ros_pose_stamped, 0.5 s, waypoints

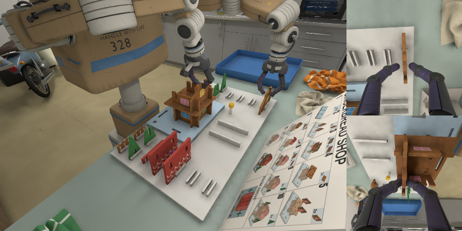R 338 82 190, -1 33 -94, -100 0 1, 1, tips 0 -10 145, 0 8 145. L 522 330 90, 0 0 -100, 100 0 0, 20, tips 0 19 146, 0 -18 146. Base. Camera 654 -454 528, -52 60 -61, 78 62 -7
right_pose: {position: {x: 0.3377, y: 0.0825, z: 0.1896}, orientation: {x: -0.696, y: 0.698, z: 0.122, w: 0.116}}
right_gripper: {position: 0.0015}
right_thumb: {thumb_x: 0.0000, thumb_y: -0.0099, thumb_z: 0.1446}
right_index: {index_x: 0.0000, index_y: 0.0081, index_z: 0.1446}
left_pose: {position: {x: 0.5219, y: 0.3304, z: 0.0895}, orientation: {x: 0.708, y: 0.706, z: 0.000, w: 0.001}}
left_gripper: {position: 0.0200}
left_thumb: {thumb_x: 0.0000, thumb_y: 0.0188, thumb_z: 0.1459}
left_index: {index_x: 0.0000, index_y: -0.0178, index_z: 0.1464}
base: {forward: 0.0000, left: 0.0000, turn_left: 0.000}

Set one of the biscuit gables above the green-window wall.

right_pose: {position: {x: 0.3381, y: 0.0825, z: 0.1852}, orientation: {x: -0.696, y: 0.698, z: 0.122, w: 0.117}}
right_gripper: {position: 0.0000}
right_thumb: {thumb_x: 0.0000, thumb_y: -0.0048, thumb_z: 0.1425}
right_index: {index_x: 0.0000, index_y: 0.0002, index_z: 0.1416}
left_pose: {position: {x: 0.5218, y: 0.3305, z: 0.0897}, orientation: {x: 0.708, y: 0.706, z: 0.000, w: 0.001}}
left_gripper: {position: 0.0204}
left_thumb: {thumb_x: 0.0000, thumb_y: 0.0187, thumb_z: 0.1461}
left_index: {index_x: 0.0000, index_y: -0.0176, index_z: 0.1461}
